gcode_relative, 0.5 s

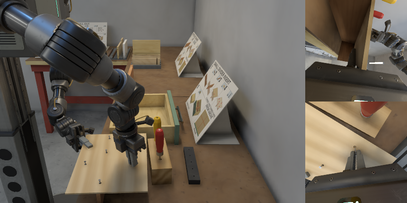R 450 -284 909, 9 10 -99, 72 -70 0, 7. L 272 -172 887, 68 -73 0, 0 0 100, 5. Base. Camera 530 -995 1469, -1 91 -42, 100 2 0

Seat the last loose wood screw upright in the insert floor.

T1 G91 G1 X10.2 Y0.9 Z32.6 A-4.8 B4.9 C-28.1 S4.6
T2 G91 G1 X0.0 Y0.0 Z0.0 A0.0 B0.0 C0.0 S0.0
